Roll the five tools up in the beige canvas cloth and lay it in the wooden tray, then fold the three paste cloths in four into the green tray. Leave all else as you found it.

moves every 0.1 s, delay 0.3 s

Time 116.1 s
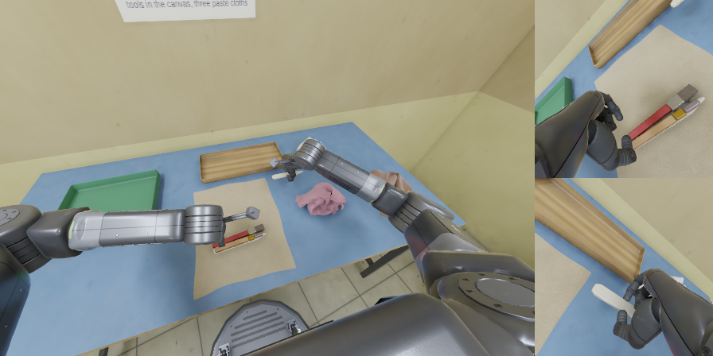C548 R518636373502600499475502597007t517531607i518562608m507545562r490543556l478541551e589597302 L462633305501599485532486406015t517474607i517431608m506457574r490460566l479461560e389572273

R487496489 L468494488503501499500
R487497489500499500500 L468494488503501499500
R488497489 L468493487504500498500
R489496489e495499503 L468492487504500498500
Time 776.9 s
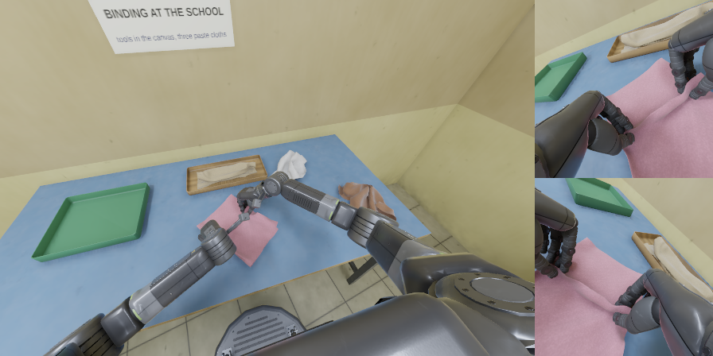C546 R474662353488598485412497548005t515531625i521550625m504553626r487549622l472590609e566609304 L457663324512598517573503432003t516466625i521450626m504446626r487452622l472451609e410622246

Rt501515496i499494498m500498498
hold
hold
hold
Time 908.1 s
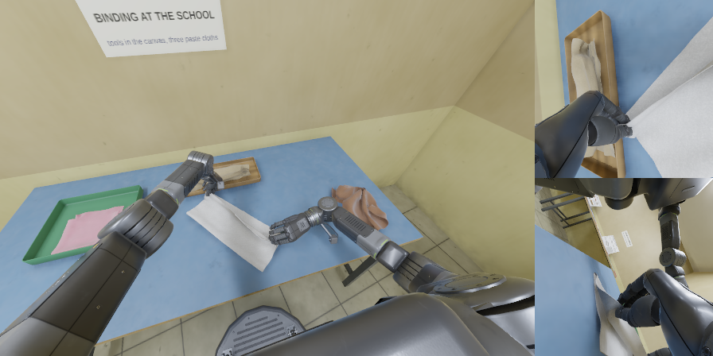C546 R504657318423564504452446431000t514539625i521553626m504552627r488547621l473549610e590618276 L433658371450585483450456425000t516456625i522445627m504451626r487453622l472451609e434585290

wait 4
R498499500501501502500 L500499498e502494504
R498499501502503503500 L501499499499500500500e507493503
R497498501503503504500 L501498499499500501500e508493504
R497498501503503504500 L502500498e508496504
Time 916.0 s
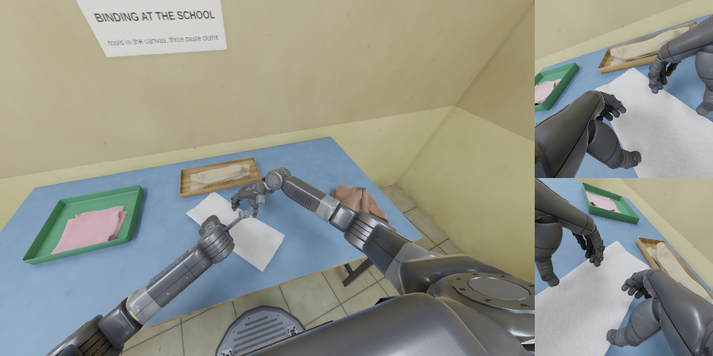C546 R474660349488597479408497539070t515504624i521589625m504589625r488590622l473592608e563613301 L460660326515597519570503428070t515496624i521411625m504410625r488410622l472408608e411623245

R500502499
hold
hold
Rt500503500i500496500m500497500r500498500l500496501 Lt500496500i500504500m500503500r500502500l500506501
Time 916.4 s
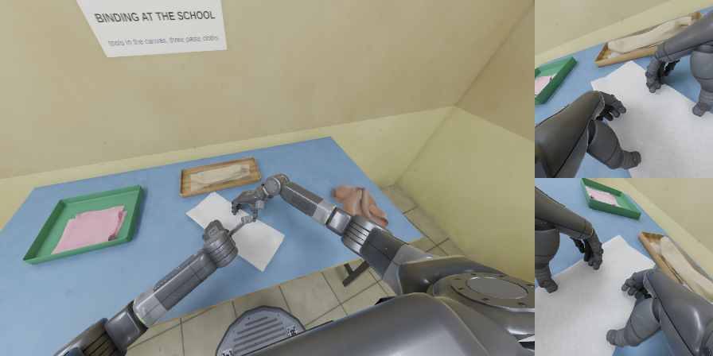C546 R473665350488597480408497539070t515504624i521589625m504589625r488590622l473592608e562613300 L461665326516597520570503429070t515496624i521411625m504410625r488410622l472408608e412624244

Rt500505500i500494500m500495500r500496500l500493501 Lt500494500i500506500m500505500r500504500l500508501
Lm500505500l500507501
Rt500506500i500495500m500495500r500495500l500495500 Lt500494500i500506500m500505500r500504500l500505500
Ri500495500m500495500r500495500l500496500 Lt500494500i500505500m500505500r500505500l500505500
Rt500505500i500495500m500495500l500496500 Lt500494500i500505500m500505500
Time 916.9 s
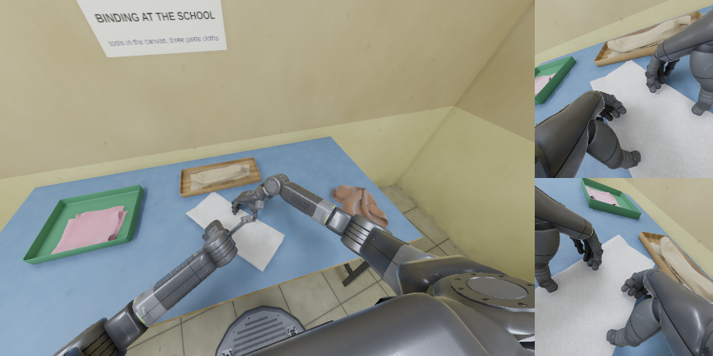C546 R473665350488597480408497539065t515505624i521585625m504586625r488588622l473586609e562613300 L461665326516597520570503429064t515494624i521415625m504414625r488412622l472415609e412624244

Rt500505500i500495500m500495500r499495500l500496500 L499503499500499500500t500494500i500505500m500505500r500505500l500505500
Rt500505500i500495500m500495500r499495500l500496500 Lt499494500i500505500m500505500r500505500l500505500
Rt500505500i500495500m500495500r500495500l500496500 Lt499494500i500505500m500505500r500505500l500505500
Rt499505500i500495500m500495500r500495500l500496500 Li500505500m500505500r500505500l500505500
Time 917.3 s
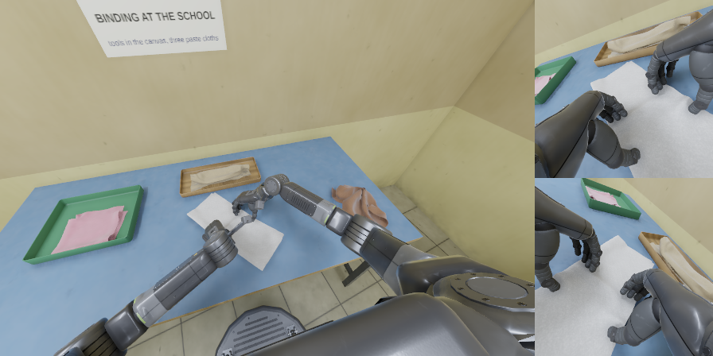C546 R473665350488597480408496539057t515509624i521580625m504582625r488584622l473581609e562613300 L461665326516597520570503429056t516491624i521420625m504419625r488416622l472420609e412624244

Rt499505500i500495500m500495500r500495500l500496500 Lt499495500i500504500m500505500r499505500l500505500
Rt500505500i500495500m500495500r500495500l500496500 Lt499495500i500504500m500505500r499505500l500505500
Rt500505500i500495500m500495500r500495500l500496500 Li500504500m500505500r499505500l500505500
Rt500505500i500495500m500495500r500495500l500495500 L499503499t500495500i500504500m500505500r500505500l500505500
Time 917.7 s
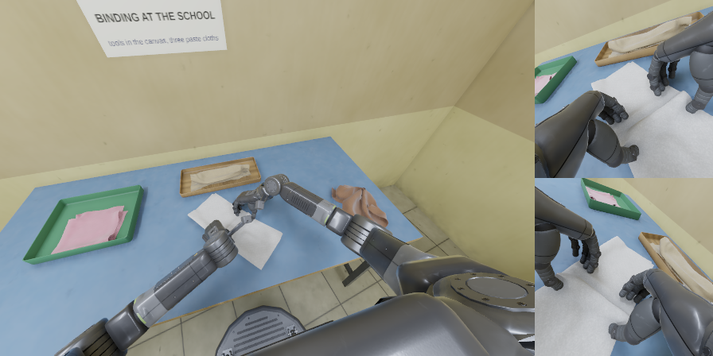C546 R473664350487597480408496539046t515514624i521573625m504577625r488578622l473576609e562614300 L461665327516597520570503429045t515486624i521427625m504424625r488421622l472427609e412624244

Rt500505500i500495500m500495500r499495500l500495500 Lt500495500i500504500m500505500r500505500l500505500
Rt500505500i500495500m500495500r499495500l500495500 Lt500495500i500504500m500506500r500505500l500505500
Rt500505500i500495500m500495500r499495500l500495500 Lt499496500i500504500m500506500r500505500l500505500
Rt500505500i500495500m500495500r500495500l500495500 Lt499496500i500504500m500506499r500505500l500505500
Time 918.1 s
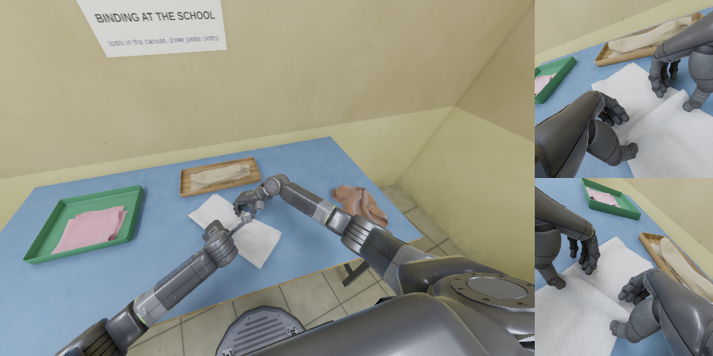C546 R473664349487597480408496539035t515519624i521567625m504572625r488573622l472570609e562614300 L461665327515597520570504429037t515482624i521432625m504429626r488425622l472433609e412624244

Rt500505500i500495500m500495500r500495500l500494500 Lt499496500i500504500m500506499r500505500l500505500
Rt500505500i500495500m500494500r500495500l500494500 Lt500495500i500505500m500506500r500505500l501505500
Rt500505500i500495500m500494500r500495500l500494500 Lt500495500i500505500r499505500l501505500
Rt499505500i500495500m500494500r500495500l500494500 Lt500495500i500505500m499505500r499505500l500505500
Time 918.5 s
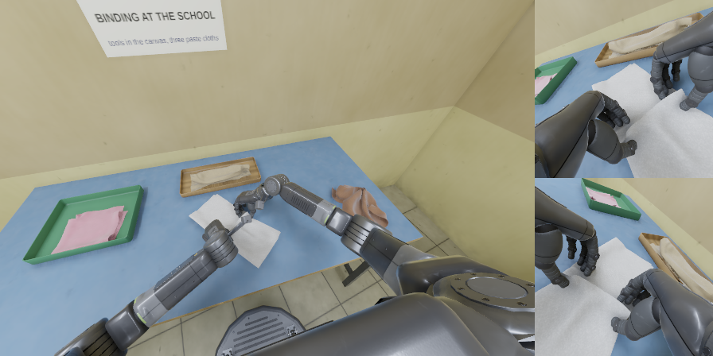C546 R473664349487597480408496539025t515524624i521561625m504567626r488569622l472564609e562614300 L461665327515597521570504429028t515478624i521437625m504434625r488430622l472439609e412624244

Rt499506500i500495500m500494500r500495500l500494500 Lt499494500i500505500m499501499r499505500l500505500
Rt499506500i500494500m500499499r500495500l500494500 Lt499494500i500505500r500505500l500505500
Rt499507499i500494499r500495500l501494500 Lt499493500i500505500r500506500l500505500
Rt499507499i500494498r500495500l501495500 Lt499493500i500506500r500501500
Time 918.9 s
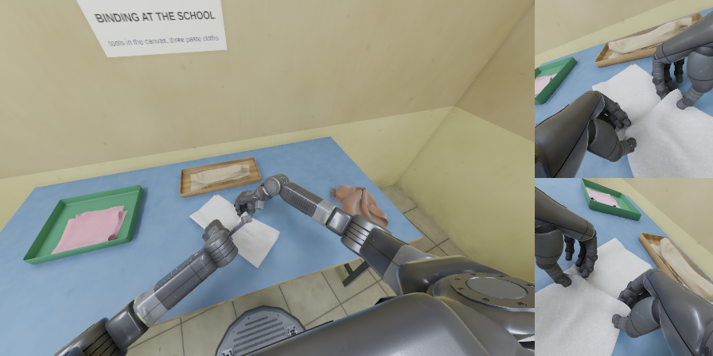C546 R473664349487597480408496539015t516528625i521555626m505563626r488563622l472557610e562614300 L461665327515597521570504429019t516474625i521443625m504437626r487434622l472445609e412624245

Rt499507500r500494500 Lt499492499i500506499
Rr500500499 Lt499491499i500507498
Rt500505499i499498500m500499500r500498499l500503500 L499504498499500500500t499494499i500504499l500497500
Rt500510496i499494498m500496499r500498499l500502500 Lt499490497i500505498m500501500l500496500
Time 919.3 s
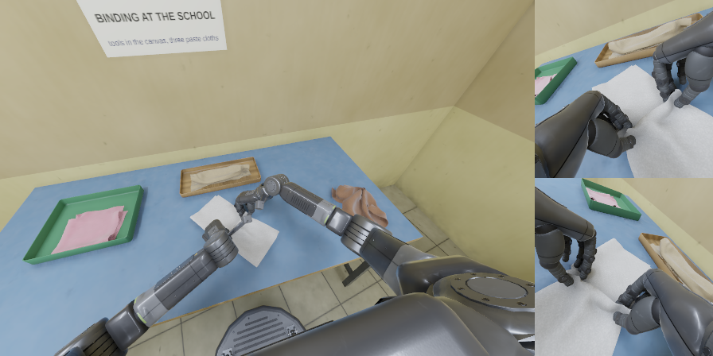C546 R473664349487597480408496539009t515532625i521550625m505562625r488560622l472550610e562614300 L461665327515597521570504429014t516471625i521446626m504437625r488437622l472451609e412624245

Rt501514495i499492497m500495499r500499500l500501500 Lt500486496i499509497m500503500l500497500
Lt500485496
hold
Rt501512496 Li499509497
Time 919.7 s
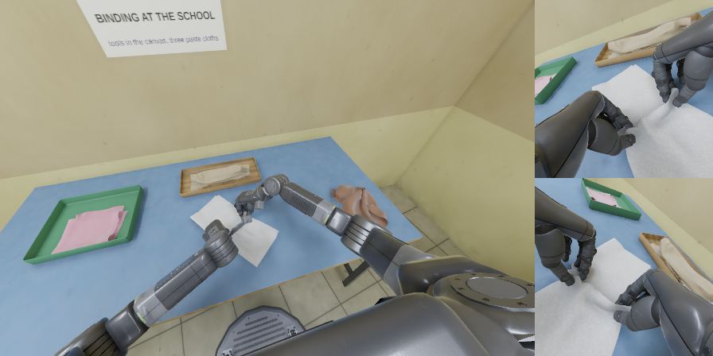C546 R473664349487597480408496539006t515535625i521551626m505561625r488559622l473551610e562614300 L461665327515597521570504429011t516468626i521448626m504437625r488436622l472449609e412624245

Lm500503499r500502500l500501500
Rt502516494i498489496m500499499r500498499 Lt500481494i499512496m501504499r500502499
Rt502518493i498488495m500498499 Lt500479493i499513495m501505498r500503499
hold
Lr500501500
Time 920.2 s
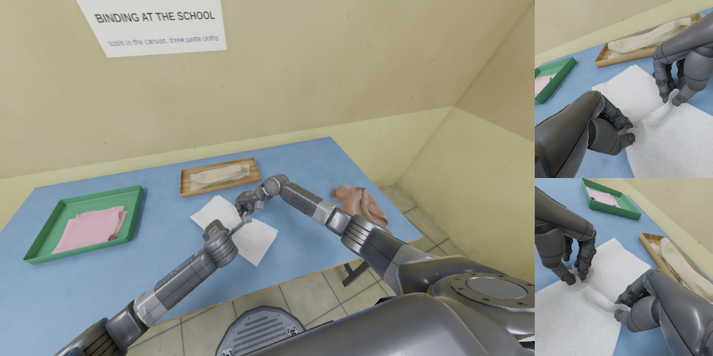C546 R473664349487597480408496539002t515537624i522551626m505557624r488559622l473550610e562614300 L461665327516597521570504429008t517467625i521448626m504439625r488437622l472448609e412624245

Lt500479493l501501500
Lm500503499
Li497514494r500501500
hold
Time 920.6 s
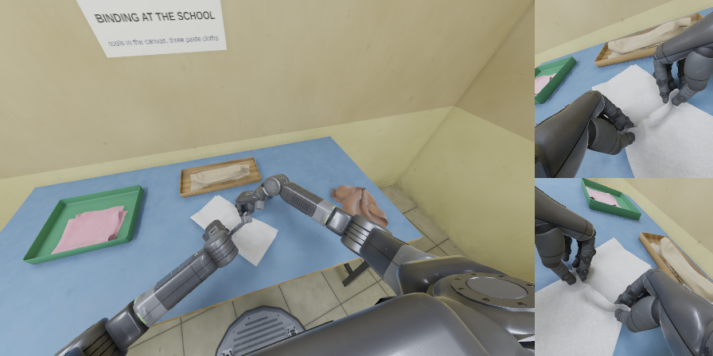C546 R473664349487597480408496539001t515538624i522551626m505557624r488558621l473550610e562614300 L461665327516597521570504429006t517466625i523448626m505442624r488439621l472449609e412624245

hold
Lt500479493
hold
R501500500 L498502499
R501497500 L498498499
R501492500t502517494 L498493499
R500486500 L498488498i494513495r500501500
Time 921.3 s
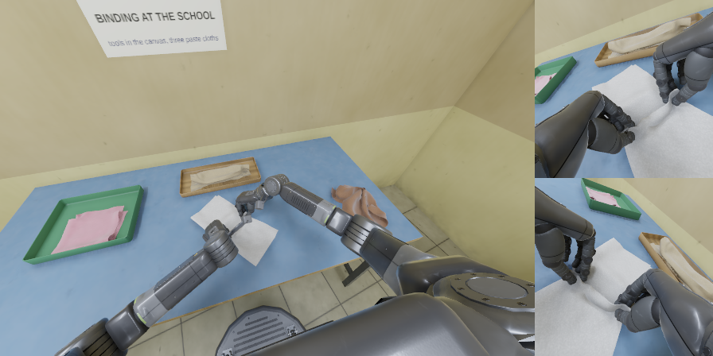C546 R473664349487597480408496539001t515538624i522551626m505557624r488558621l473550610e562614300 L461665327516597521570503429004t517465625i526448626m505442624r488439621l473450609e412624245

R499481499 L499483499
R499481499e505493506 L500482499
R500483500 L500483499t504482493i498514494m500503499l500501500
R501485500 L499485499
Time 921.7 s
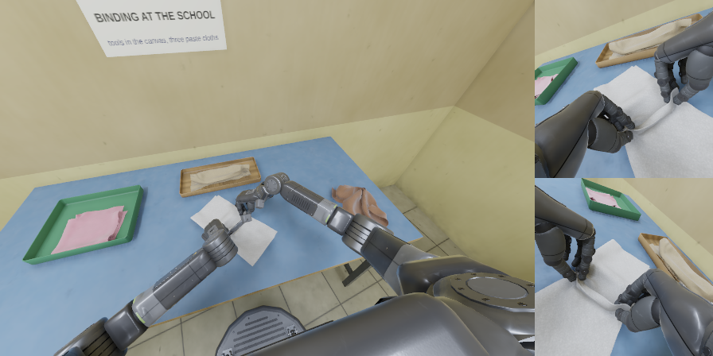C546 R473661349488597479408497539000t514539624i522551626m505556624r488557621l473550610e564613301 L461662326516597520570503429001t514462624i523449626m505442624r488440621l473450609e412623244

R501487499 L499488499r500501500
R500490499 L499491499
R500494500 L500494498
Le498498503
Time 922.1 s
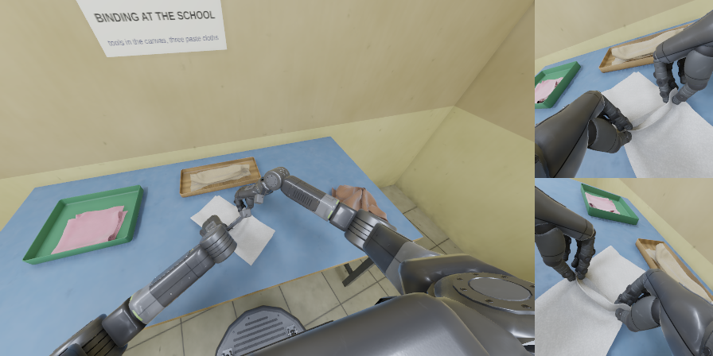C546 R473655349488597480408497539000t514539624i523552626m505556624r488557621l473550610e565610302 L461656326516597520570503429001t512462624i521449626m504442624r488441621l473450609e412623246

hold
hold
hold
R501491499 L500492499
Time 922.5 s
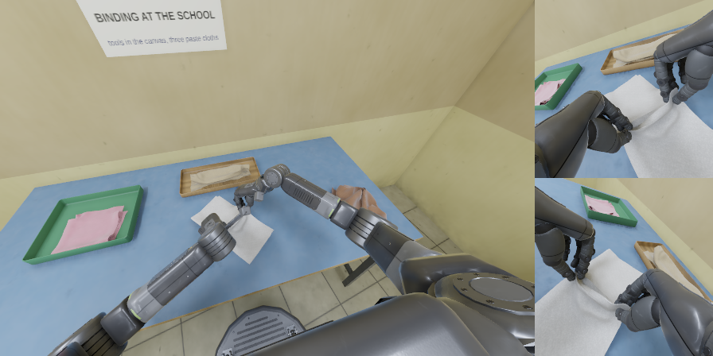C546 R473653349488597480408497539000t514539624i523552626m505556624r488557621l473550610e565610303 L461654326515597520570503429001t512462624i521449626m504442624r488441621l473451609e411622247

R501483500501500501500 L500484499
R501474501 L501474499501500501500
R500470500501500501500 L501469498
R500465500501500501500 L501466498501500502500
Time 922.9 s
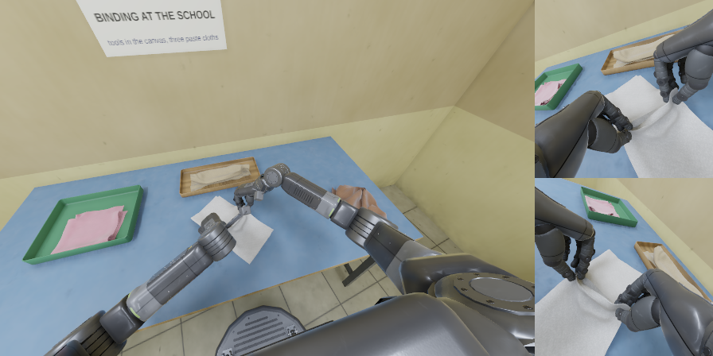C546 R473650349487597480408496539000t514539624i523552626m505556624r488557621l473550610e566609303 L461651326515597520570503429001t512462624i521449626m504442624r488441621l473451609e411622248

R500465500501500501500 L500466498e499491515
R501466500501501501500 L498466499501501502500
R500466500501502502500 L496467500501502502500
R498467500501503502500 L492468502501503502500
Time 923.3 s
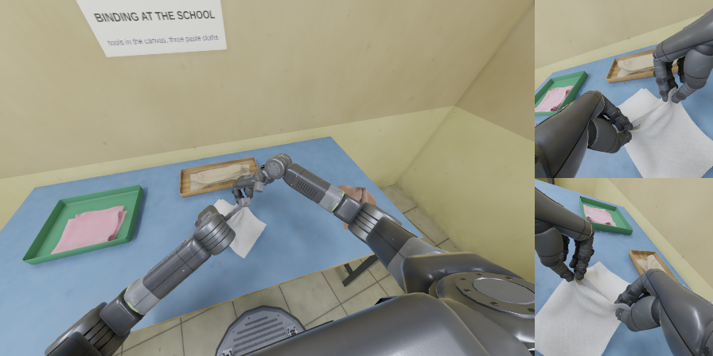C546 R473640349486597481408494539000t514539624i523552626m505556624r488557621l473550610e567607305 L461640326514597521570505429001t512462624i521449626m504442624r488441621l473451609e412620251

R495467500502504502500 L490468503502505502500
R493467502502506503500 L488469504502506502500
R492468503502507503500 L487470505502507503500
R492470504502508503500 L486471507502508503500e484484508
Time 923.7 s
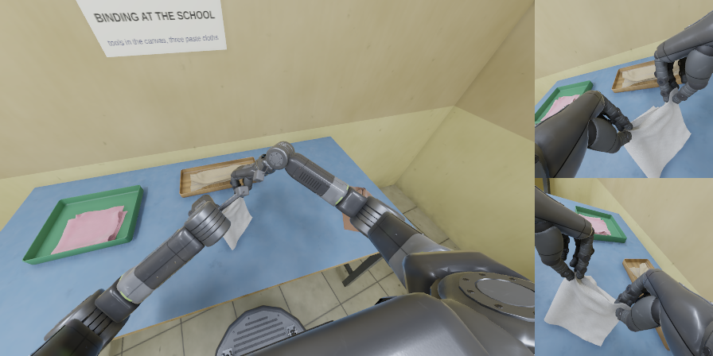C546 R472626350483597484410491543000t514540624i523552626m505556623r488557621l473550610e568603308 L458626327512597522567509426001t512462624i521449626m504442624r488441621l473451609e409616257

R491472504503509502500 L486474509502509503500e482484506
R491478505503511502500 L485479511502510502500e480485501
R491482505503512502500 L484483512502511501500e479487497
R492486505502513501500 L483486514503512501500
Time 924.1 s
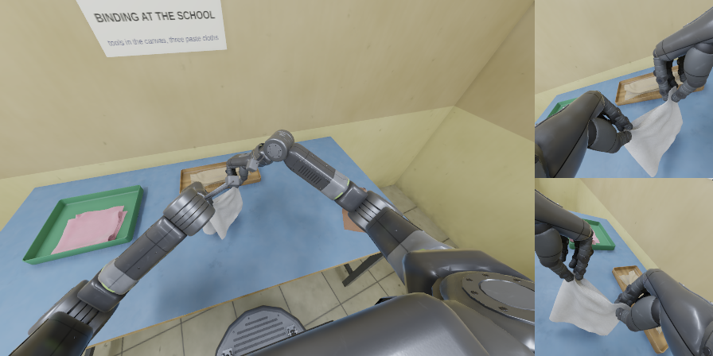C546 R469615352478597488415487552000t514540624i523552626m505556623r488557621l473550610e566601310 L453616330511597524559513420001t512462624i521449626m504442624r488441621l473451609e404610260

R492488504502513501500 L483488516503513501500
R492489504502513501500 L483489516502514501500
R491489504503513501500 L482489516502514501500
R490489504503512501500 L482488516503513501500
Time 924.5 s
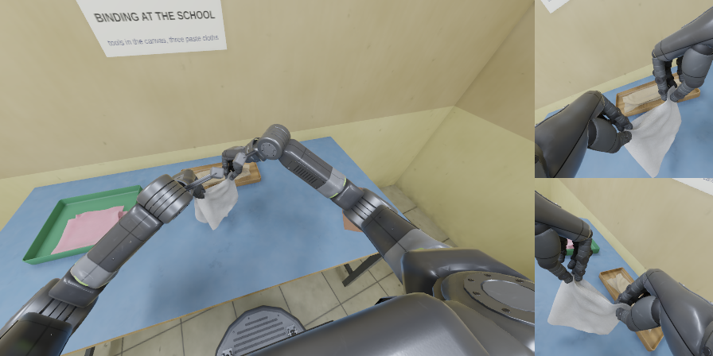C546 R466609354475597495424484563000t514540624i523552626m505556623r488557621l473550610e564601311 L448611335513596525547516413001t512462624i521448626m504442624r488441621l473451609e398606259

R491489504502512502500 L482488516503513501500
R492489504502513502500 L482489515503513501500
R493488504502513501500 L483489516503513501500
R493490503502511501500 L485489515503512501500
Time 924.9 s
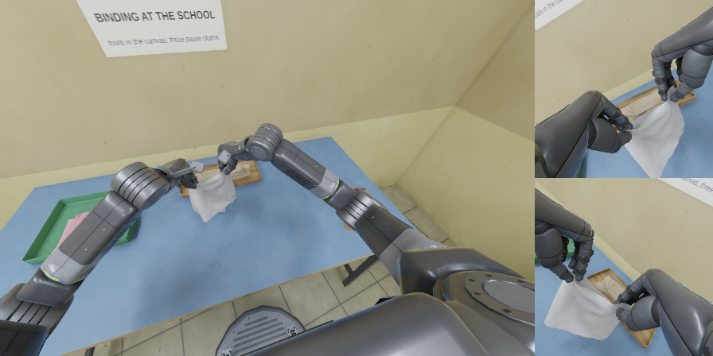C546 R462605357473596503438480576000t514540624i523552626m505556623r488557621l473550610e558601312 L441606342516596524528519406001t512462624i521448626m504442624r488441621l473451609e390600256

R494491503502510501500 L487490512502510501500
R496494502502508500500 L490493509502507501500
R498495501501505500500 L493495506502505501500
L496497503501503500500
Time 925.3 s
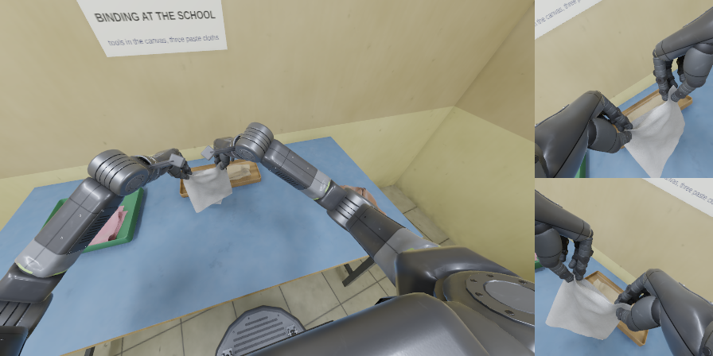C546 R459601359472595510451477584000t514540624i523552626m505556624r488557621l473550610e552601312 L435603348519595524512522403001t513461624i521448626m504443624r488441621l473451609e386596255

R502498500
hold
hold
hold
